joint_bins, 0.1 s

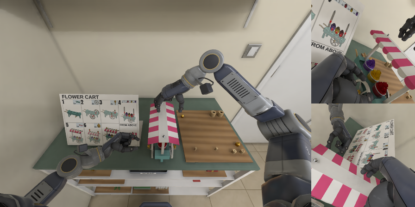R joints 34 86 -60 89 104 -88 -27, 455 -59 275, 0 0 -100, 10 100 0, 78, tips 15 0 124, 23 92 126, 6 94 125, -10 40 66, -21 39 60. L joints 107 54 -122 122 113 -27 8, 363 90 149, -2 -97 -26, -100 2 0, 14, tips 15 -26 124, 15 -68 126, 7 -44 74, -10 -40 66, -22 -40 59. Torso joints 538. Base. Head 0 41. Camera 117 1 608, 75 0 -66, 0 -100 0

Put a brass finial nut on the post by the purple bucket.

132 126 129 121 126 127 123 153 128 131 128 128 125 128 128 126 128 128 128 128 128 128 128 128 128 128 128 128 128 128 39 128 128 128 128 128 128 128 128 128 128 128 128 128 128 128 128 128 128 128 128 128
